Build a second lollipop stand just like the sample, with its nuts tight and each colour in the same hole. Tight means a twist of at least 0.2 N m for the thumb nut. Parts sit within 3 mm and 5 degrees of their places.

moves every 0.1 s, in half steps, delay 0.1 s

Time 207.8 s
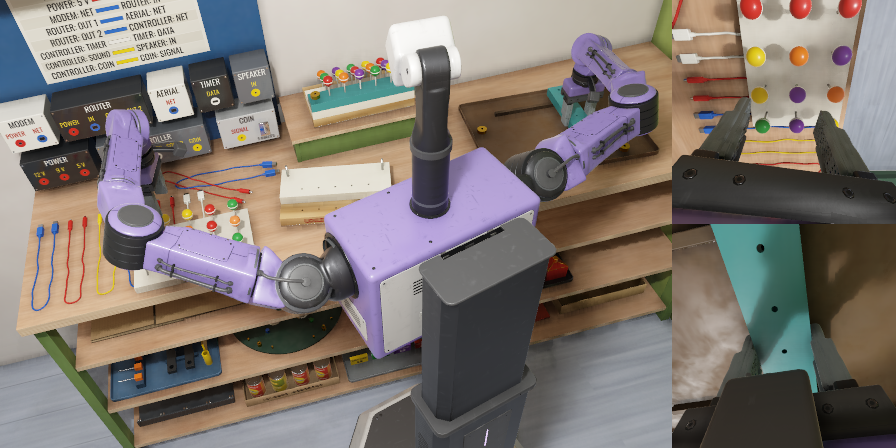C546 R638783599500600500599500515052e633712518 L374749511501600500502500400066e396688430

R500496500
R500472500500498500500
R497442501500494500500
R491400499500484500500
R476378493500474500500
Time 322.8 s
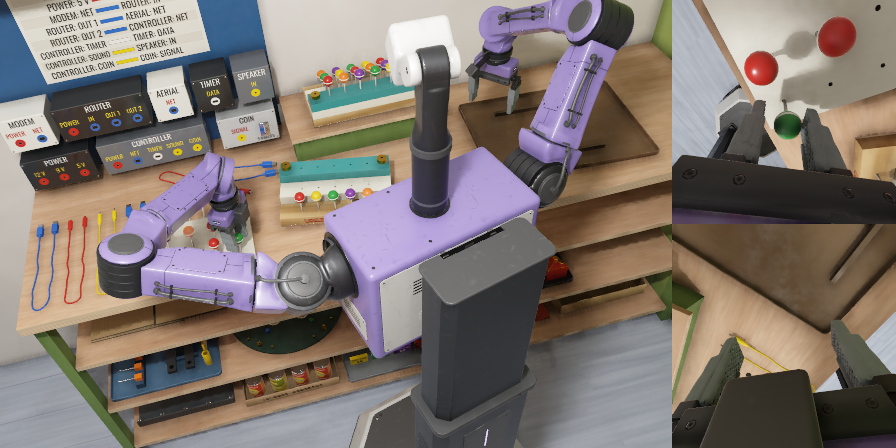C546 R575748579500600500580500439094e602656510 L416773500500600500534500594039e393696422

L500500500500500500482
hold
hold
hold
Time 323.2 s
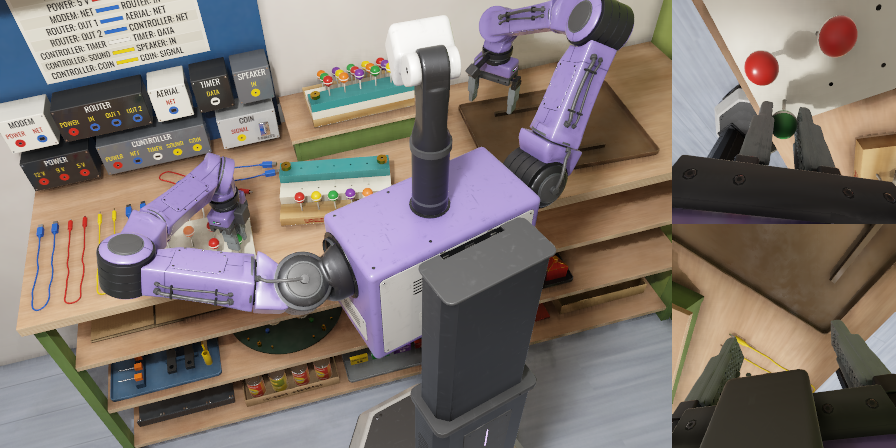C546 R575748579500600500580500439094e602656510 L416773500500600500534500594025e393696422

L500498500500500500494
L500482500
L500462500
L500446500
L498442499
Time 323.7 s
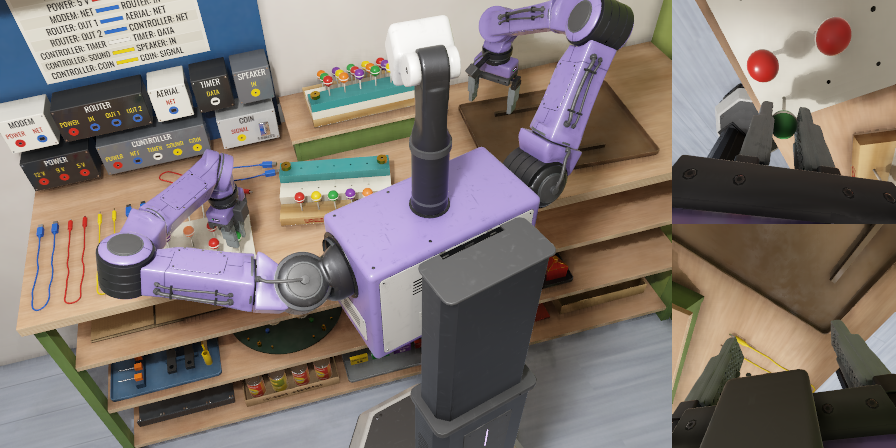C546 R575748579500600500580500439094e602656510 L416767500500600500534500594025e393695421

L498458499
hold
hold
hold
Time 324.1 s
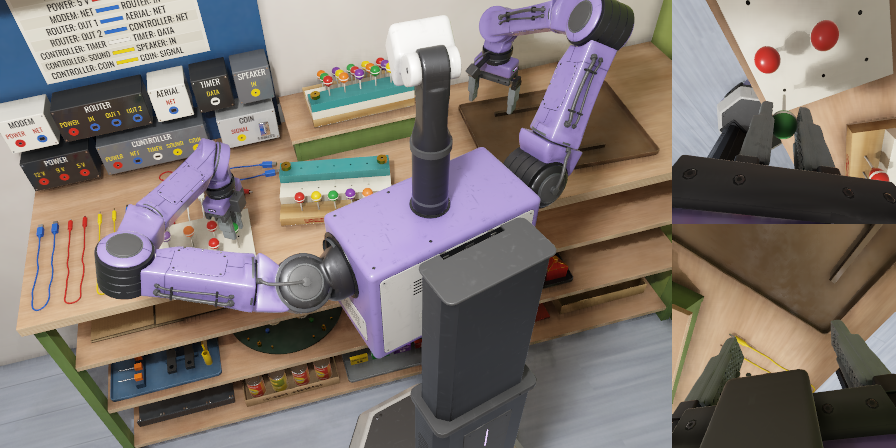C546 R575748579500600500580500439094e602656510 L416763500500600500534500594025e394694420

hold
L515474507
L534452517
L573448538
L609462560
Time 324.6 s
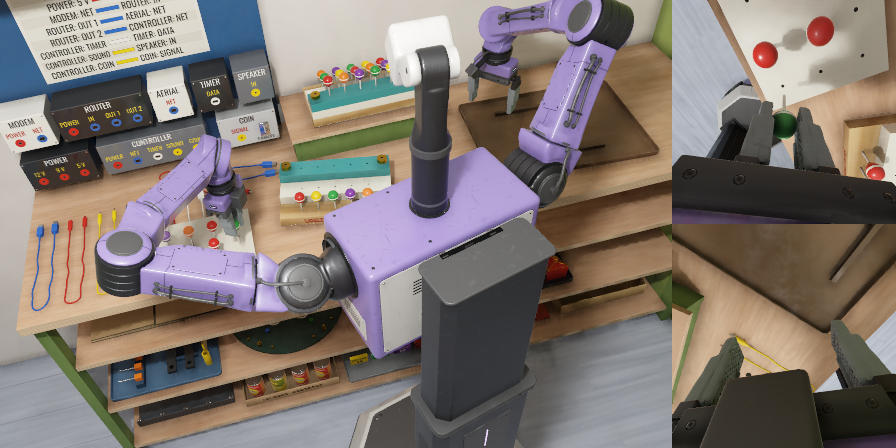C546 R575748579500600500580500439094e602656510 L419759501500600500534500594025e395690423

L637476575
L651480583
L656482586e560478640
L659482586501500498500
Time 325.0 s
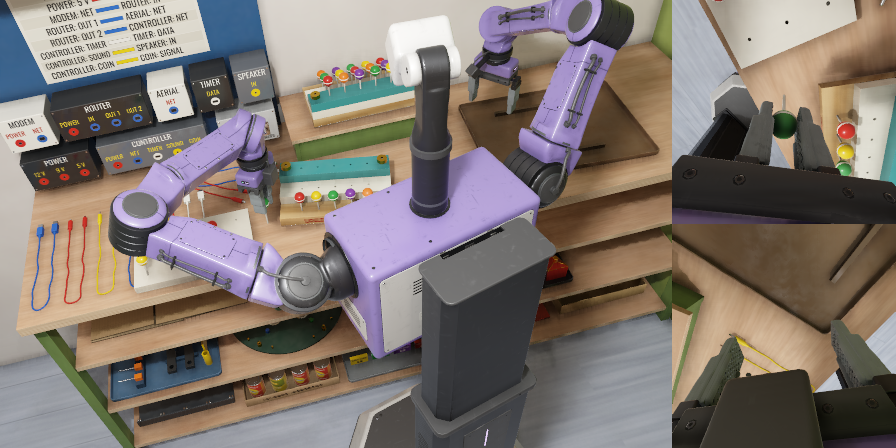C546 R575749579500600500580500439094e602656510 L441754513499600499534501594025e402684444

L660484584
L658484583
L657484585
L654486585501500498500
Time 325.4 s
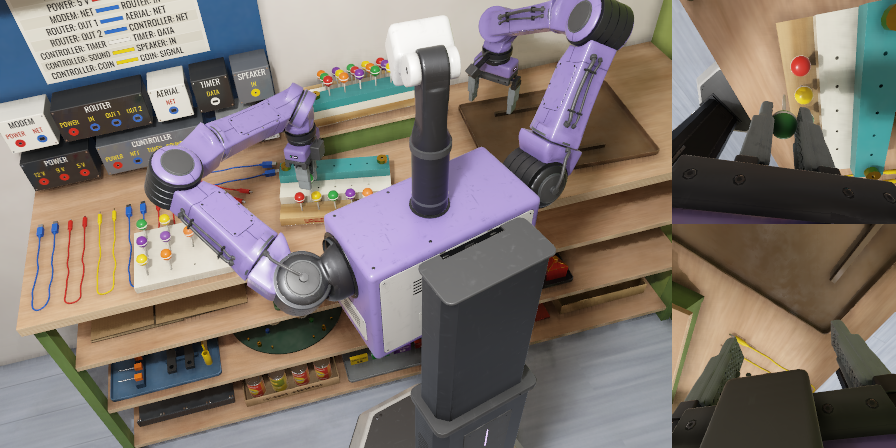C546 R575748579500600500580500439094e602656510 L470751529499600499534502594025e417682465

L650494585
L638506578
L599532556501500498500
L559550534
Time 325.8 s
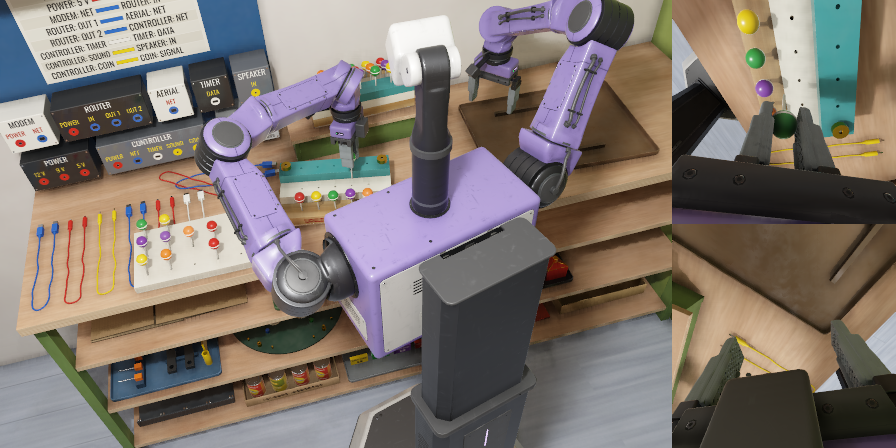C546 R575749579500600500580500439094e602656510 L490751541499600498534502594025e437684480

L523546516
L506528506
hold
hold
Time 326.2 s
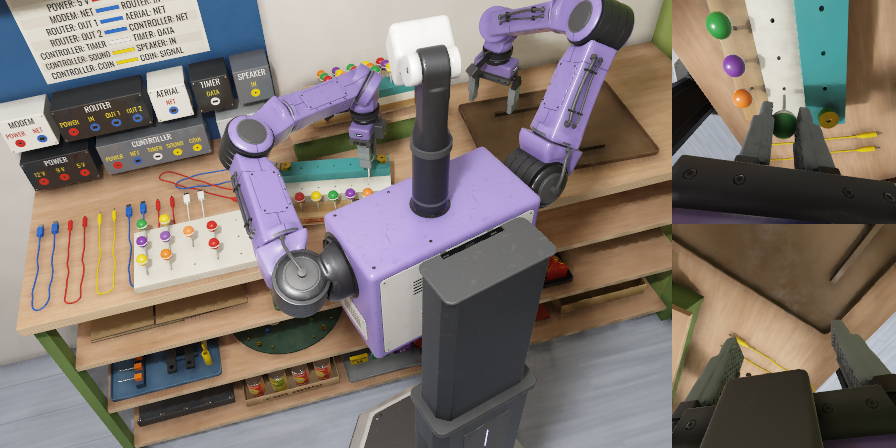C546 R575748579500600500580500439094e602656510 L495757544500600499534501594025e439688483

hold
hold
hold
hold
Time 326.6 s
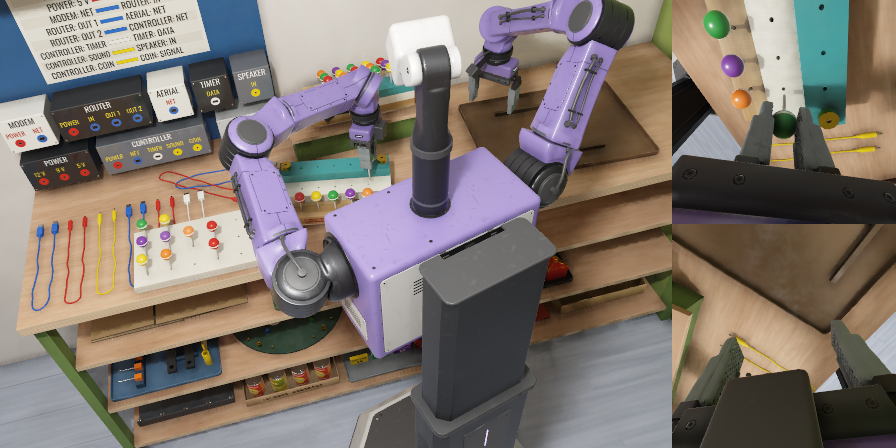C546 R575749579500600500580500439094e602656510 L496757544500600499534501594025e439688483

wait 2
L498502499
L496506500
L494510499
L494512499
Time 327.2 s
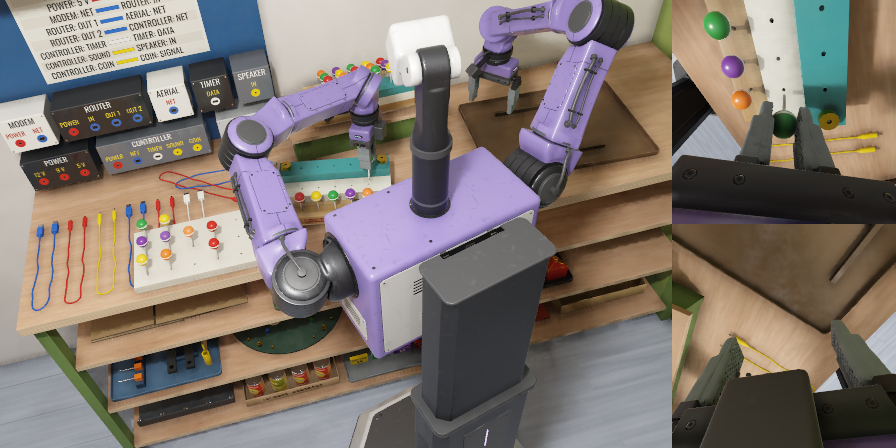C546 R575748579500600500580500439094e602656510 L495758544500600499534501594025e439688483

L496514500
L498514499
L500514500
L501514498
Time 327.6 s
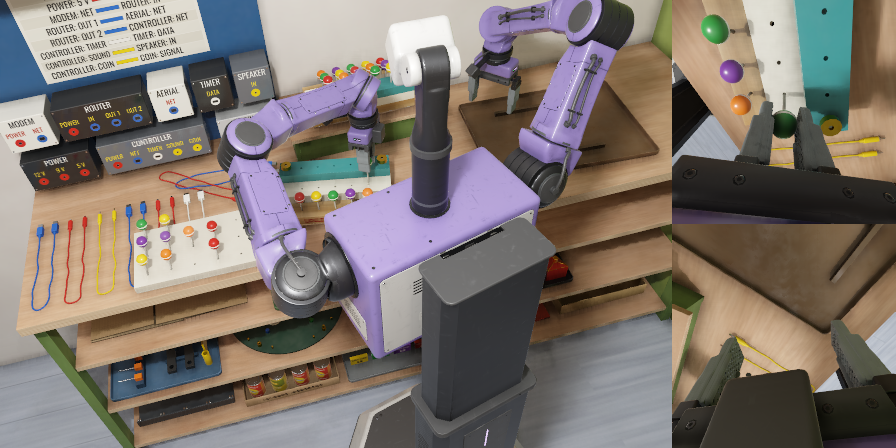C546 R575748579500600500580500439094e602656510 L495761544500600499534501594025e438690483

L501516498
L500516500501500498500
L498516499
L498514499
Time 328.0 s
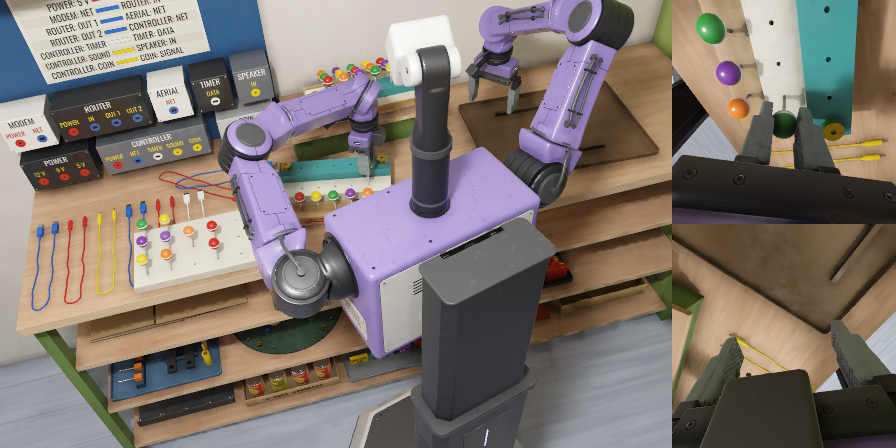C546 R575748579500600500580500439094e602656510 L495763544500600499534501594025e438691484

L498514499
L500514500
L500514500
L501514498
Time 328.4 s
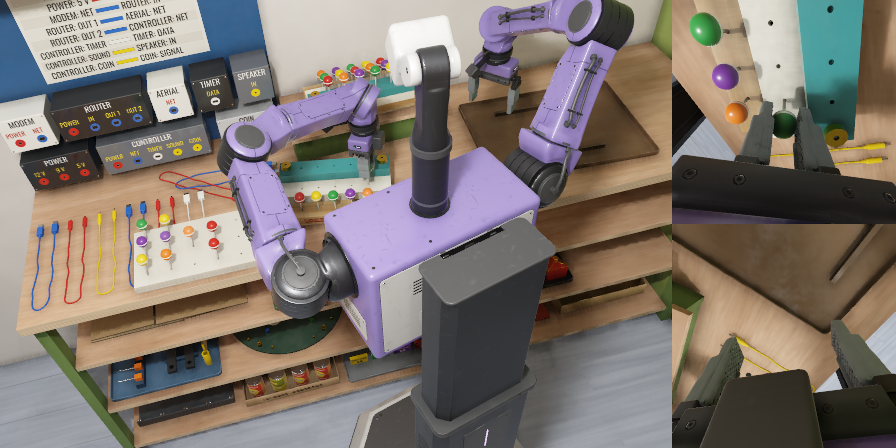C546 R575748579500600500580500439094e602656510 L495765544500600499534501594025e438692484

L501512498
L501508498
hold
L500504500498500499500
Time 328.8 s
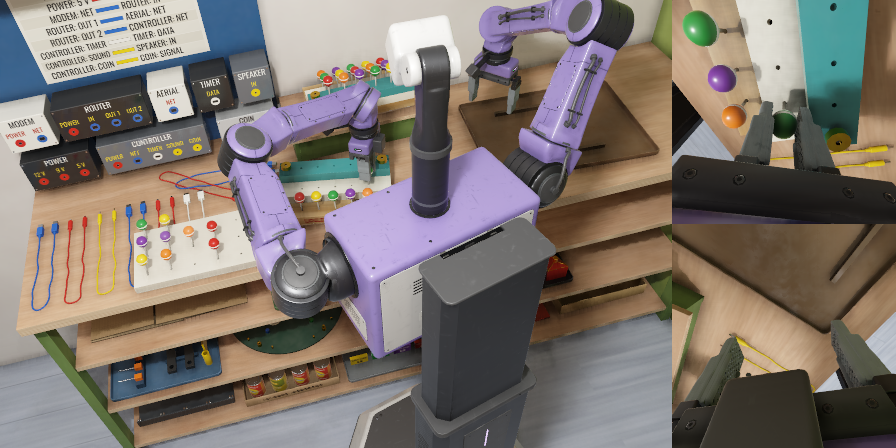C546 R575748579500600500580500439094e602656510 L495767543500600500534500594025e438693484

hold
hold
L500500500500500500500
hold
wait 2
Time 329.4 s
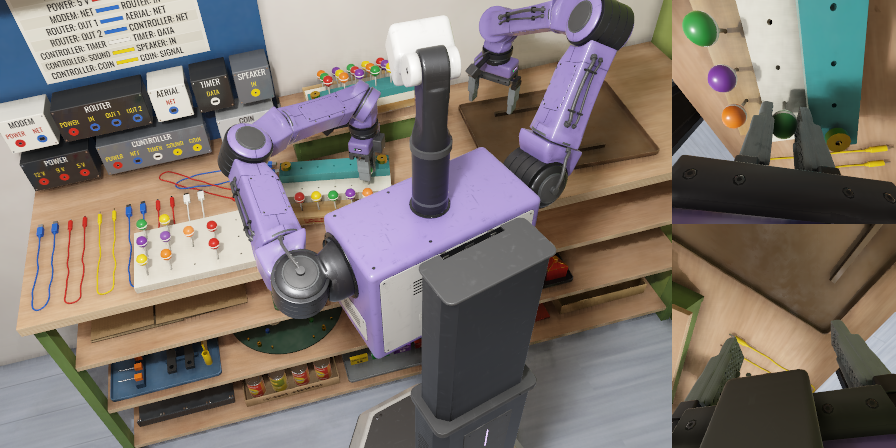C546 R575749579500600500580500439094e602656510 L495767544500600499534501594025e438693484

L500500500500500500515
L500500500500500500514
hold
L498480499
